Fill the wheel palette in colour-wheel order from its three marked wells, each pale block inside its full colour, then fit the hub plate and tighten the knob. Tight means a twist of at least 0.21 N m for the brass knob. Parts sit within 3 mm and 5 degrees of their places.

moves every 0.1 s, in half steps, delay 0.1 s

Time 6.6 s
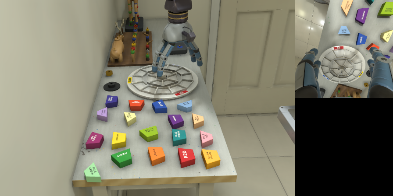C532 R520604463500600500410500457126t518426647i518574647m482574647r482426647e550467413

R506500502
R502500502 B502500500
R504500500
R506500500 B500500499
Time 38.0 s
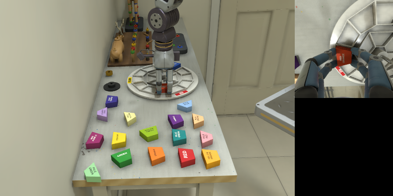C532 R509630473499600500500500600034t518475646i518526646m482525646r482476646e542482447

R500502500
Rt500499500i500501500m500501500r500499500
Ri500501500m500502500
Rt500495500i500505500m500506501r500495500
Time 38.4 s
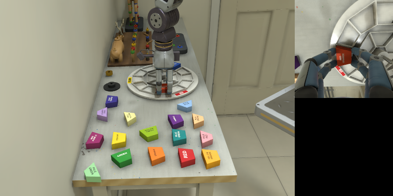C532 R509630473499600500500500600038t518474646i518527646m482526645r482474646e542482447

Rt500495500m500508501r500494500
Rm500509501
Rt500498500m500509501
Rm500503500
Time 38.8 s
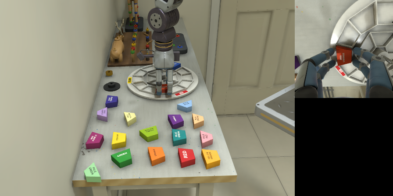C532 R509630473499600500500500600047t518469646i518532646m482534646r482469646e542482447

Rm500499500
Rm500497500
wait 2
R500488500
R500474498
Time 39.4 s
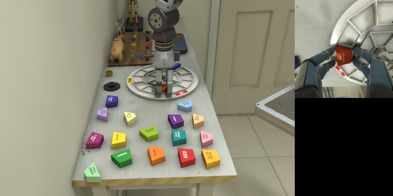C532 R509629473499600500500500600047t518468646i518532646m482532646r482468646e543482447

R497462492
R493460483500496500500
R485472463500494500500
R477486442500490500500
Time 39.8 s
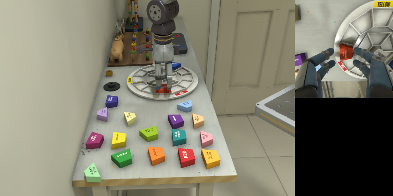C532 R507622469499600500498500600047t518468646i518532646m482532646r482468646e544476442

R470496422500488498500
R466498408500484498500
R464500399500484500500
R461500395500484500500
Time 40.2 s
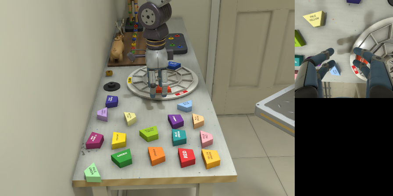C532 R501621451499600500487500599047t518468646i518532646m482532646r482468646e538474430

R461500397500484500500
R462500399498484500500
R464500399498484500500
R463500397500484500500
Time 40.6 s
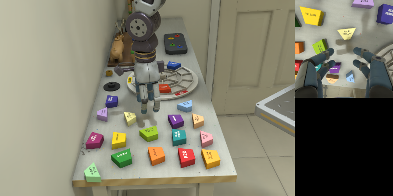C532 R493621429500600500476500597047t518468646i518532646m482532646r482468646e533474416

R464502399500484500500
R462504399498484500500
R462504399498484500500
R464502399500484500500
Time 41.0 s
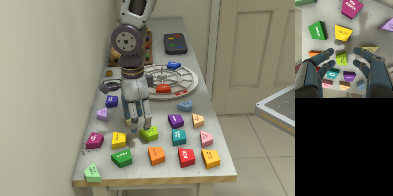C532 R485622408500600500465500594047t518468646i518532646m482532646r482468646e528475402

R466504408500484500500
R469512420498486500500
R477524442498492500500
R485534463500496500500
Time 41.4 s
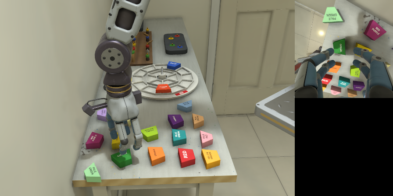C532 R479624391500600500456500590048t518468646i518532646m482532646r482468646e525479391

R493538485500498500500
R498538496
R500528502
R500518500
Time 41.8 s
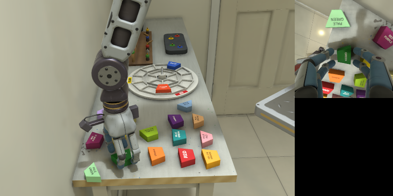C532 R478632389500600500455500590048t518468646i518532646m482532646r482468646e521485389

R500508500
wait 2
Rt500501500i500499500m500499500r500502500
Rt500505500i500495500m500495500r500505500
Rt500508500i500492500m500492500
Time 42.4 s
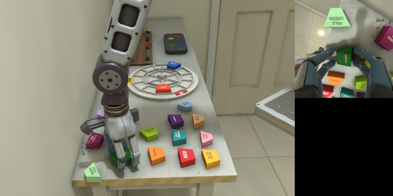C532 R478633389500600500455500590047t518469646i518531646m482532646r482469646e521486389

Rt500504500i500495500m500495500r500505500
Rt500504500i500495500m500495500r500505500
Rt500499500i500501500m500496500r500505500
Rt500502499i500497499m500497499r500503499
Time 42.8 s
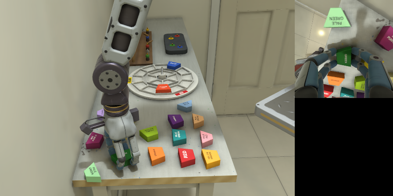C532 R478633389500600500455500590037t518474646i518527647m482526647r482474647e521486389

Rt500506498i500490497m500491497r500509497
Rt500511497i500484495m500484495r500515495
Rt500511497i500484495m500483495r500517495
Rr500516495
Ri500485496
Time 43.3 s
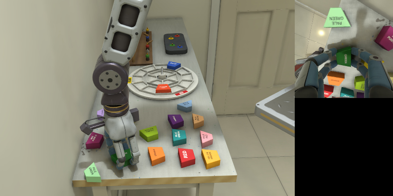C532 R478633389500600500455500590032t519476646i518524646m482524646r482475646e521486389

hold
Rt500507498i500490497m500490497r500511497
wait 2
R500492500m500489497
R500480500
R502464502
R503454508
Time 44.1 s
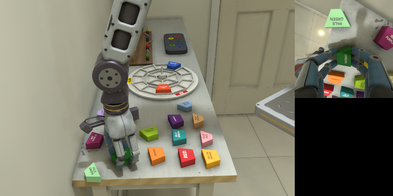C532 R478630389500600500455500590033t519476646i518524646m482525646r482475646e523483389

R504454524
R504466544t500509497i500487496m500486496r500513496
R510482569500498500500t500510497i500486496m500485496r500515496
R511492589i500485495m500484495r500516495
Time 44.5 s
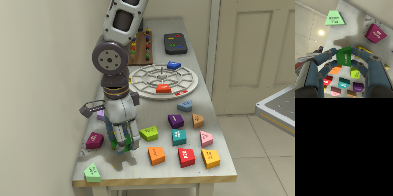C532 R479622395500600500455500589032t519476646i518524646m482525646r482475646e526477395

R514500601t500510497
R517504605
R519502609500498500500i500485496
R517500607
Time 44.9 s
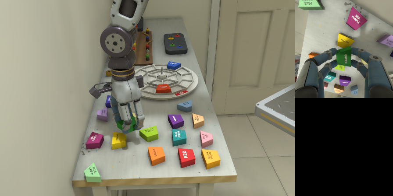C532 R482622417500600500455500589032t519476646i518524646m482524646r482476646e528477409

R517498605
R519500605
R517500609502498500500
R513498611
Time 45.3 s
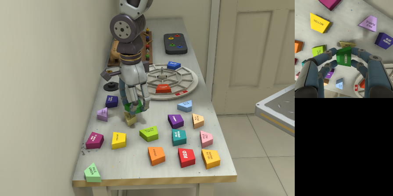C532 R486622439500600500454500589032t519476646i518524646m482524646r482476646e532478423

R513500611500498500500
R511502611500498500500
R513502609
R513496607502498500500
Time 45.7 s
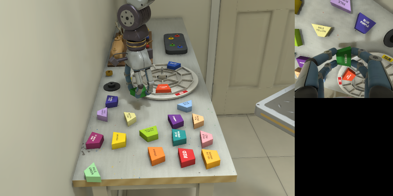C532 R488622462500600499452500588032t519476646i518524646m482524646r482476646e536482437

R515498607
R515500607
R515500605
R515500605500498500500
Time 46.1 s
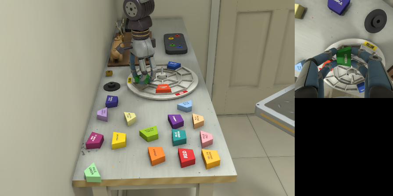C532 R491622484500600500452500588032t519476646i518524646m482524646r482476646e540487449

R513500607
R513500607
R512500597502498500500
R511502583
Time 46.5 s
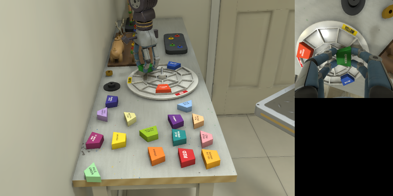C532 R494622507500600499451501587032t519476646i518524646m482524646r482476646e544496460

R507510560
R505518538
R503522516
R502520504
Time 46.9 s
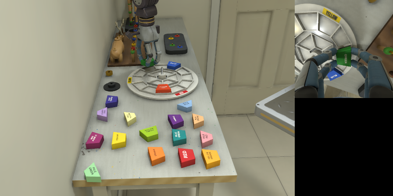C532 R495624518500600500450500587032t519476646i518524646m482524646r482476646e545502464

R500512500
hold
hold
R500500500
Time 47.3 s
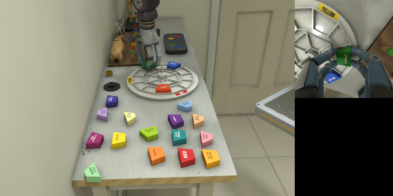C532 R496627518500600500450500587032t519476646i518524646m482524646r482476646e545503464

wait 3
R500502500
R500504500
R502508500500502500500
R502512502
R502512502
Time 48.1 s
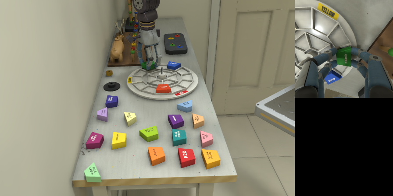C532 R496628518500600500451500587032t519476646i518524646m482524646r482476646e545505465

R500508500
hold
R500502500
hold
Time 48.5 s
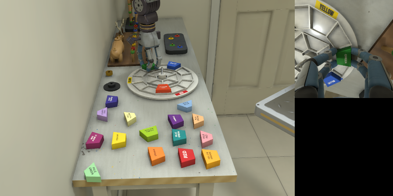C532 R496629518500600500451500587033t519475646i518524646m482525646r482475646e545505465

hold
Rt500505499i500492498m500492498r500508498
Rt500501500i500499500m500499500r500501500
Rt500499500i500501500m500501500r500499500
hold
Rt500499500i500501500m500501500r500499500
Rt500499500
Rt500495500i500505500m500505500r500495500
Rt500495500i500505500
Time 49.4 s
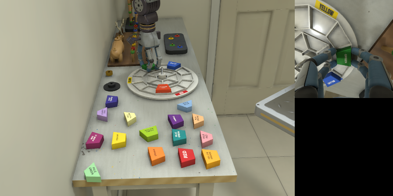C532 R496629518500600500451500587037t519473646i518526646m482527646r482473646e545505465

Ri500505500
Rr500498500
hold
hold
R498490500
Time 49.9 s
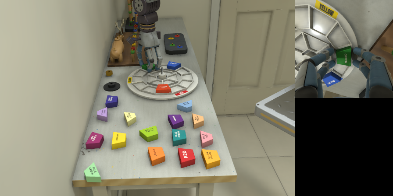C532 R496629518500600500451500587047t519469646i518532646m482531646r482469646e545505465

R498478500
R498462498
R499456492
R502462472
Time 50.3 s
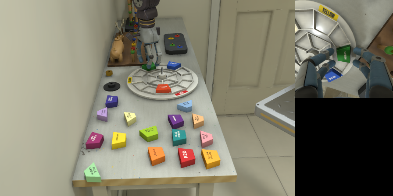C532 R495623518500600500451500587047t519469646i518532646m482531646r482469646e546500464

R502476452500502500500
R500488426
R498496408500504500500
R499500394
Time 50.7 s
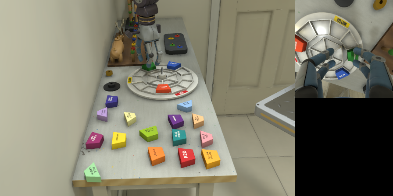C532 R496619503500600501452499588047t519469646i518532646m482531646r482469646e545490456

R501502392498504500500
R501500390
R499498388500504498500
R499498386500504498500
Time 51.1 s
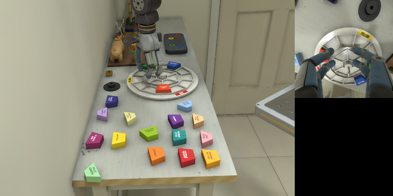C532 R496619480500600501455499589047t519469646i518532646m482531646r482469646e542482445

R499500388498504500500
R499498390498504500500
R501498390
R503498389500502500500
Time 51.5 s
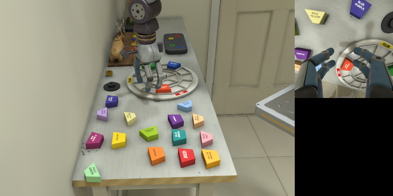C532 R496619457500600500457500590047t519469646i518532646m482531646r482469646e538475433

R503500391500504500500
R503500391498504500500
R503500393498504500500
R501500396
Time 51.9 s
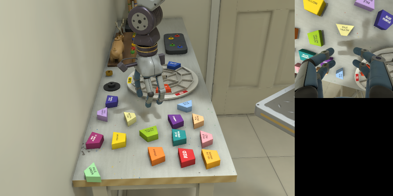C532 R496619435500600500459500591047t519469646i518532646m482531646r482469646e536471420

R498504398500504500500
R499514414
R501522434498502500500
R503534460
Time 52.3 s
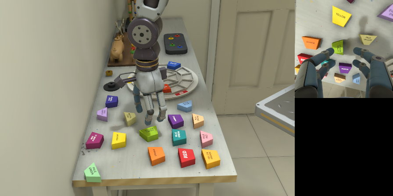C532 R496621417500600501461499592047t519469646i518532646m482531646r482469646e532472408

R500542478
R499546492
R500542498
R502530500
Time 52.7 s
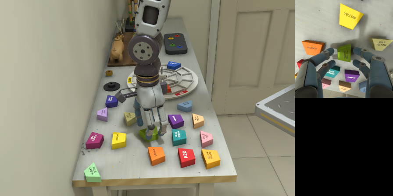C532 R497630413500600500461500592047t519469646i518532646m482531646r482469646e527478408

R500518502
R500508500
hold
hold
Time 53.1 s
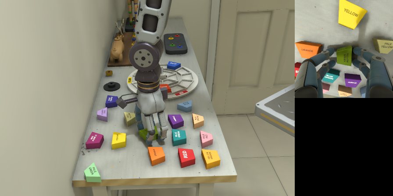C532 R497633414500600500461500592047t519469646i518532646m482531646r482469646e526480408

hold
Rt499501500i500499500m500499500r500501500
Rt499505500i500495500m500495500r500505500
Rt500508500i500492500
Rt500504500i500495500m500495500r500505500
Rt500504500i500495500m500496500r500505500
Rt500499500i500501500m500496500r500504500
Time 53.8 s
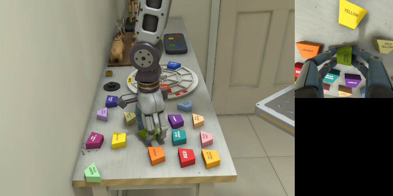C532 R497633414500600500461500592036t518474646i518527647m482527646r482474646e526480408

Rt500501500i500497500m500498500r500502500
Rt500506499i500491498m500492498r500508498
Rt500510497i500484496m500486496r500514496
Rt500508498i500488497m500488497r500511497
hold
R500498500m500490497
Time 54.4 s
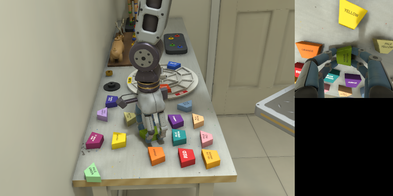C532 R497633414500600500461500592033t518476646i518525647m482525646r482476646e526480408

R500490500
R500480500
R498464502
R499452508
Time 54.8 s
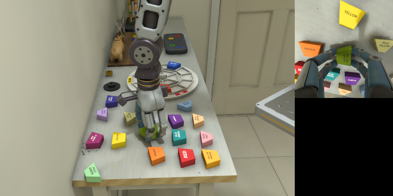C532 R497629414500600500461500592033t518475646i518525647m482524646r482476646e528477408

R496454526500496500500t500508497i500487496m500488496r500512496
R496468547500492500500t500510497i500485495m500487496r500514495
R492484575500486500500t500511497i500484495m500485496r500516495
R490492593500482500500
